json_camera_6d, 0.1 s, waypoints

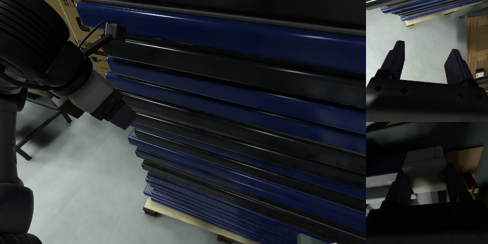R 676 403 340, 0 66 75, 94 26 -24, 57. L -132 -25 342, 27 40 88, 73 51 -46, 67. Base. Head 44 48. Camera 624, 0 -67 -74
{"right": {"position": [0.676, 0.403, 0.340], "rotation": [0.351, -0.701, 0.621, 0.936, 0.261, -0.235], "gripper": 0.057}, "left": {"position": [-0.132, -0.025, 0.342], "rotation": [0.634, -0.758, 0.155, 0.726, 0.513, -0.458], "gripper": 0.067}, "base": [0.000, 0.000, 0.000], "head": [0.761, 0.840]}

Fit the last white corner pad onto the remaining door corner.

{"right": {"position": [0.676, 0.404, 0.340], "rotation": [0.351, -0.704, 0.617, 0.936, 0.263, -0.233], "gripper": 0.065}, "left": {"position": [-0.133, -0.025, 0.342], "rotation": [0.630, -0.761, 0.158, 0.729, 0.509, -0.458], "gripper": 0.067}, "base": [-0.001, 0.000, -0.001], "head": [0.759, 0.840]}
